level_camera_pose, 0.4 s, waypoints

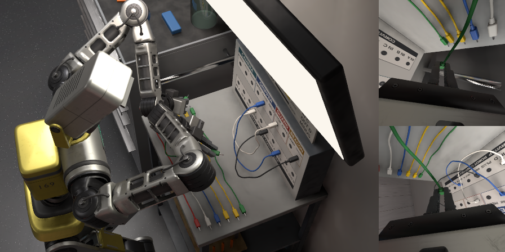R 55 1446 896, 73 66 -16, 31 -12 94, 12. L -37 1506 1134, 44 66 60, -88 18 45, 12. Base. Camera 1603, -1 83 56, 100 1 0
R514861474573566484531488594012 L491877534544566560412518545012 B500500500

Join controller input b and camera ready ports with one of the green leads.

R505852492575566507505485599000 L490874534560570540428524566000
